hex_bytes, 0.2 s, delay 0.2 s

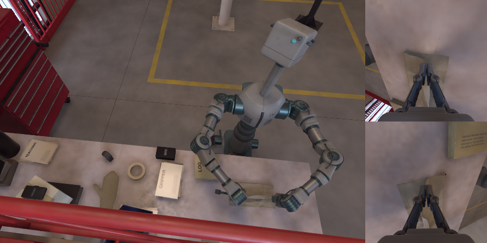R 277 1361 367, 5 94 34, 12 -34 93, 2. L 522 1360 335, 4 94 34, -11 34 -93, 2. Base. Camera 1727, -1 84 54, 100 1 0

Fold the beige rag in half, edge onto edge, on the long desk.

7FE7FC8057F47FA800FFF80280080780B7F9801F8E800800800
